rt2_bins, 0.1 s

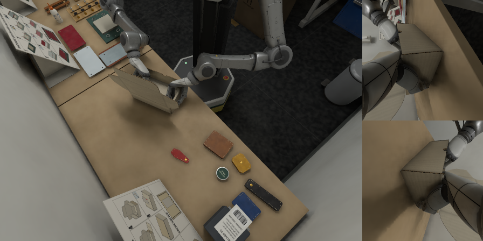R 594 -111 827, 75 -7 -65, 4 100 -6, 6, tips 17 38 133, 24 60 133, 6 61 134, -11 60 132. L 587 100 824, 75 7 -66, -3 100 6, 4, tips 16 -34 135, 25 -55 134, 6 -55 136, -12 -54 132. Base. Camera 956 379 1654, -33 -23 -91, -46 89 -5

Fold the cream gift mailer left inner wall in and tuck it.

0 128 129 128 128 128 128 255 128 128 128 128 128 128 128 128 128 128 128 128 128 129 128 128 128 128 255 128 128 128 128 128 128 128 128 128 128 128 128 129 145 122
